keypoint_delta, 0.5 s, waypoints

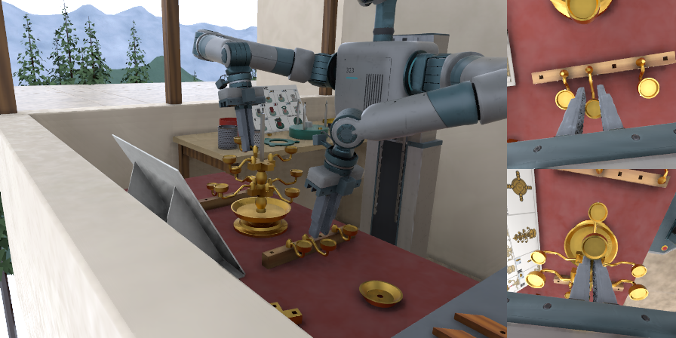R -11 241 1118, 14 97 -20, 81 0 58, 6. L 159 383 867, -15 97 21, 81 0 58, 22. Base. Camera 463, 0 26 96, 100 -1 0

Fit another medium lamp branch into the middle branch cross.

R502509502502501503492501496 L500500500500500500500500499 B500500500
